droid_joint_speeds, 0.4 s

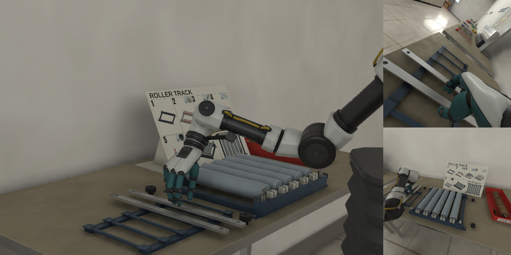R joints 31 18 76 49 -89 -59, 539 -276 47, 0 0 -100, 51 86 0, 39, tips 15 20 125, 23 73 126, 7 74 125, -10 40 66, -21 39 59. Torso joints 428. Base. Camera 378 1199 532, 10 -98 -19, -99 -11 5

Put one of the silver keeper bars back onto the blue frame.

[0.01, -0.02, -0.13, -0.02, 0.08, -0.09, 0.59, 0.000, 0.000, 0.000, 0.000, 0.000, 0.000, 0.000, 0.000, 0.000, 0.000, 0.000, 0.000, 0.000, 0.000, 0.000, 0.000, 0.000, 0.000, 0.000]
